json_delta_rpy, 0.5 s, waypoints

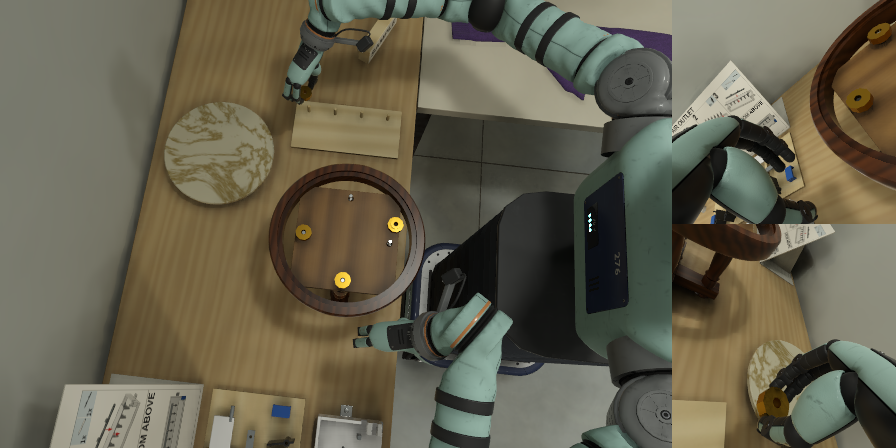R 587 -302 960, 0 0 -100, 62 79 0, 21, tips 12 22 104, 20 57 105, 5 56 105. L 398 157 1036, 0 0 -100, -97 -25 0, 39, tips 12 -14 104, 20 -65 105, 5 -65 105. Base. Camera 484 191 1841, 1 -25 -97, -99 -11 2

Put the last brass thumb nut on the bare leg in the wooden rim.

{"right": {"position": {"x": -13.6, "y": 27.7, "z": 61.4}, "rotation": {"roll": 0.1, "pitch": 0.1, "yaw": 21.4}, "grip": 0.08, "thumb": {"thumb_x": 1.3, "thumb_y": 13.3, "thumb_z": -3.8}, "index": {"index_x": -0.7, "index_y": -7.4, "index_z": -1.7}, "middle": {"middle_x": 0.5, "middle_y": -4.8, "middle_z": -1.9}}, "left": {"position": {"x": 0.1, "y": 0.2, "z": 0.0}, "rotation": {"roll": -0.1, "pitch": 0.0, "yaw": 0.0}, "thumb": {"thumb_x": 0.1, "thumb_y": 0.1, "thumb_z": 0.0}, "index": {"index_x": 0.0, "index_y": -0.2, "index_z": 0.0}, "middle": {"middle_x": 0.0, "middle_y": 0.6, "middle_z": -0.1}}}
